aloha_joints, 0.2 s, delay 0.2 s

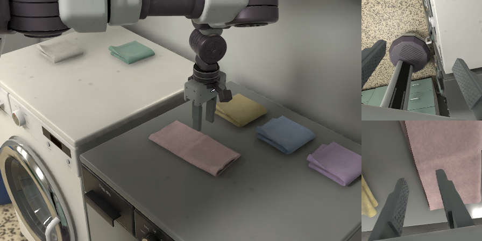R joints 78 73 -106 96 -63 -6 62, 391 -480 46, 0 0 -100, -76 65 0, 41. L joints 124 18 -118 86 -76 33 170, 554 137 352, 0 0 -100, 27 -96 0, 104. Torso joints 839. Camera -601 -439 738, 82 1 -57, 3 -100 2
[2.166, 0.309, -2.060, 1.495, -1.329, 0.580, 2.965, 1.00, 1.365, 1.277, -1.848, 1.670, -1.103, -0.107, 1.083, 0.40, 0.839]

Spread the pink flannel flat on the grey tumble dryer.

[2.165, 0.308, -2.061, 1.491, -1.329, 0.582, 2.962, 1.00, 1.345, 1.272, -1.855, 1.652, -1.077, -0.107, 1.065, 0.40, 0.839]
